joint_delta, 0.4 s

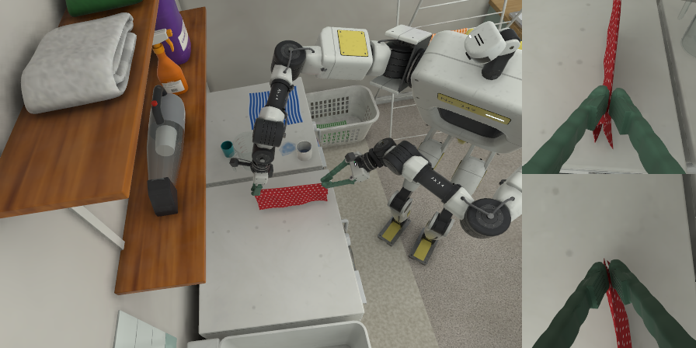R joints 139 45 -119 81 -76 2 -9, 668 -495 149, 17 -19 -97, -73 -68 0, 2. L joints 100 -13 -86 95 -49 -59 -65, 492 -301 150, 56 -61 -57, -74 -67 0, 2. Torso joints 434. Camera 1079 74 1238, -36 -45 -82, -63 76 -14

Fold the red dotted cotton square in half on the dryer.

R503501500503497496502498 L496498508505481493510498
